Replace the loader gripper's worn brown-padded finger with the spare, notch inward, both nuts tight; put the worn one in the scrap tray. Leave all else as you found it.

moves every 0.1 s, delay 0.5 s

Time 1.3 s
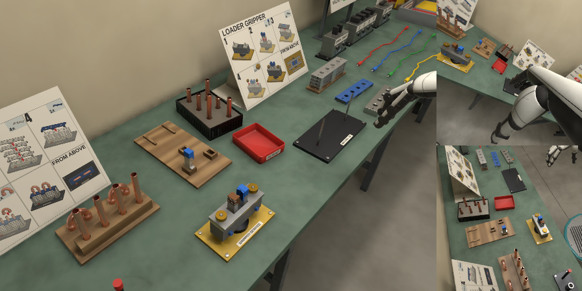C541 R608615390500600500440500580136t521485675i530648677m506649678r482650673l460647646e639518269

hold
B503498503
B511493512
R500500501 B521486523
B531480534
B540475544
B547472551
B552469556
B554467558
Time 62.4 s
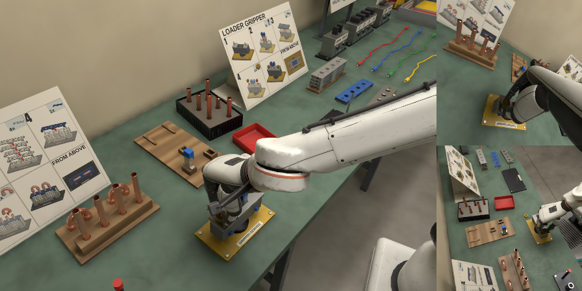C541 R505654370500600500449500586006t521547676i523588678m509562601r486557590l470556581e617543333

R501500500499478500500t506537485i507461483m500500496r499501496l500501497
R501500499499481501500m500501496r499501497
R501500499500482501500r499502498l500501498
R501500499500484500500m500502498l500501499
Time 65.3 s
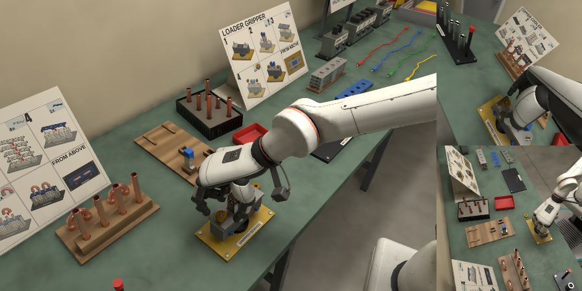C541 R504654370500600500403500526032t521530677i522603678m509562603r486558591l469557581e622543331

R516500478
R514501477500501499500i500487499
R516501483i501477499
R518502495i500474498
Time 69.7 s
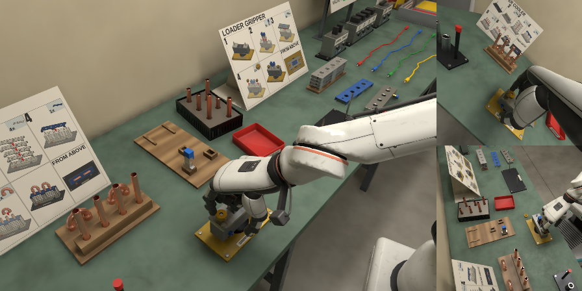C541 R511653363499600501415499552042t521530677i518625678m509562605r486558594l470555585e634545330

R488500517i498513503
R488501503i498517503
R492501488i499513502
R492500486
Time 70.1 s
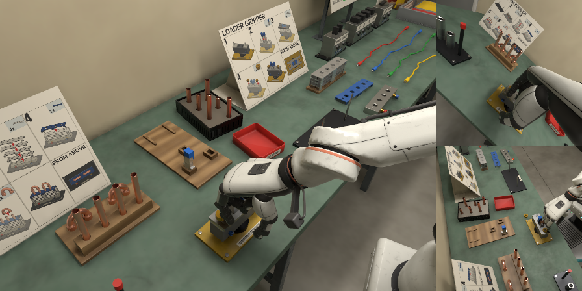C541 R516654363500600500414500551027t521530677i523594676m509562605r486558594l470555585e638546328

R486500495
R486501501i501496500
R492500501i501495499
R499499500i500495499
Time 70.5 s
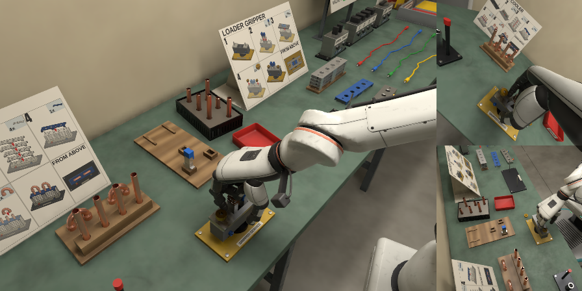C541 R512654371500600500414501551030t521530677i521601678m509562605r486558594l470555585e631544328

Ri500496499
hold
R505499498i500498500
R513498495
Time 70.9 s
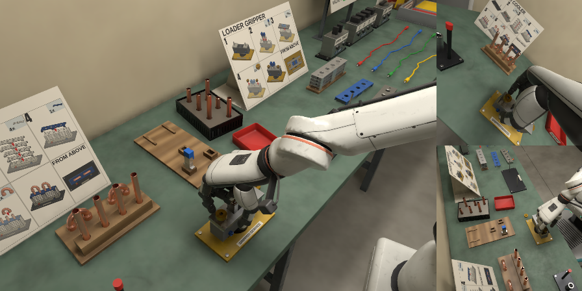C541 R508654368500600500414500552034t521530677i521609679m509562605r486558594l470555585e627544330

R517498487
R515500478
R514501477i502485499
R517500482i502476499
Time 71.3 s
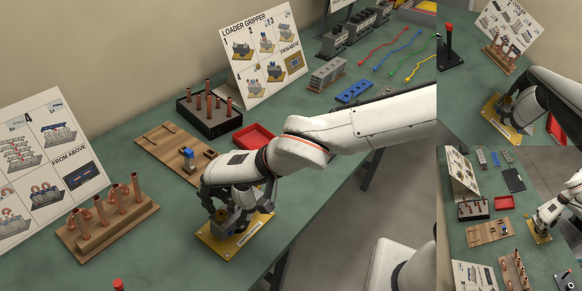C541 R506654368500600500414500551032t521530677i521604678m509562605r486558594l470555585e626543330

R518500497i500472498
R511498512i500488498
R502499521i500502500
R495500527i499507501
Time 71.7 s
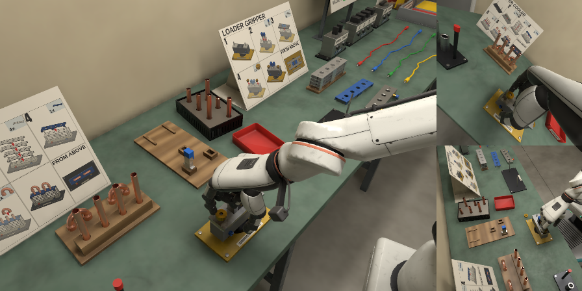C541 R511653363499600501414499551041t521530677i519622679m509562605r486558594l470555585e633545329

R490501524i499507501
R487501516i498510502
R487501503i499512502
R490500489i499510501
